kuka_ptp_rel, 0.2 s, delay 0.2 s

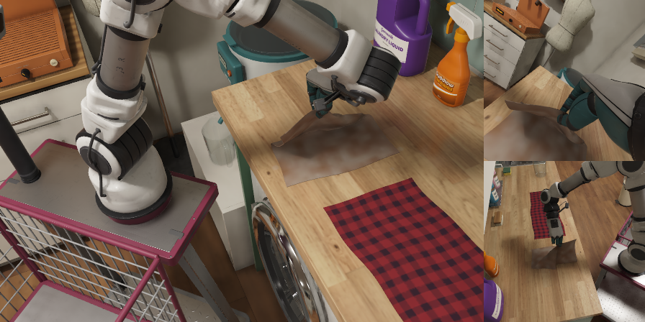R joints 95 21 23 111 36 78 -133, 491 -460 1031, 15 15 -98, 69 69 21, 0, tips 15 38 124, 17 53 125, 6 45 63, -10 44 55. Camera -238 -686 1668, 61 35 -71, 40 -91 -11

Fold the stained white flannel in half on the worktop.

PTP_REL {A1 0.95, A2 2.21, A3 -0.32, A4 -0.75, A5 0.24, A6 1.13, A7 -1.50}
GRIP(0.5)
